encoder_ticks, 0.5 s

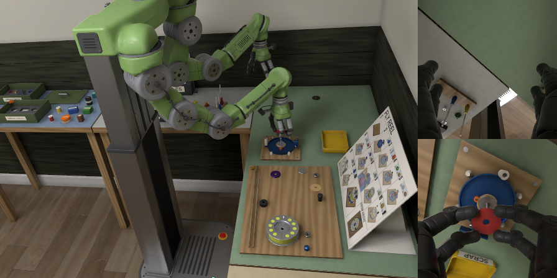R joints -45 26 14 69 127 139 55, 441 166 84, 0 0 -100, -45 89 0, 18, tips 18 -19 131, 18 16 131, -18 15 131, -18 -17 131. L joints 49 -27 90 52 116 153 -158, 333 485 179, 0 0 -100, 70 -71 0, 126, tips 18 74 147, 18 -74 147, -18 -74 147, -18 74 147. Torso joints 746. Base. Camera 538 -1178 1041, -24 78 -58, 97 21 -12
1532,2344,2204,2830,3491,3627,2677,18,18,-19,131,18,16,131,-18,15,131,-18,-17,131,2603,1736,3072,2641,3367,3787,247,126,18,74,147,18,-74,147,-18,-74,147,-18,74,147,746,0,0,2048

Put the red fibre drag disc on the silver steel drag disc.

1533,2355,2165,2817,3542,3554,2728,3,18,-16,129,18,10,128,-18,10,128,-18,-11,128,2603,1736,3072,2641,3367,3787,247,126,18,74,147,18,-74,147,-18,-74,147,-18,74,147,746,0,0,2048
